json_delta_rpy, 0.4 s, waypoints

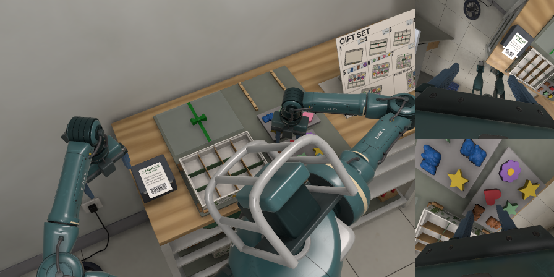R 320 -395 936, 0 0 -100, -87 -49 0, 51. L 477 158 1189, 0 0 -100, 0 -100 0, 110. Base. Camera -156 323 2147, 46 -36 -81, -69 -72 -7

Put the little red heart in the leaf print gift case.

{"right": {"position": {"x": -13.9, "y": -28.3, "z": -8.6}, "rotation": {"roll": -0.4, "pitch": -0.3, "yaw": -1.3}}, "left": {"position": {"x": 0.1, "y": 0.1, "z": -0.1}}}
